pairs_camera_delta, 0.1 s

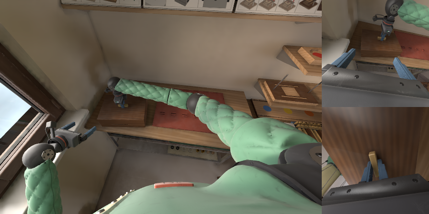R -278 -12 948, 0 61 79, 1 -79 61, 16. L -394 100 652, 19 -36 91, 98 18 -13, 110. Base. Head -13 52. Camera 865, 0 -61 -79

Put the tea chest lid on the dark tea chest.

R: position x=+0 y=+0 z=+0 rotation rx=+0.1 ry=-0.1 rz=+0.0 grip=-16 | L: position x=+0 y=+0 z=-1 | base forward=+0 left=+0 turn_left=+0.0 | head pan=+0.1 tilt=+0.0
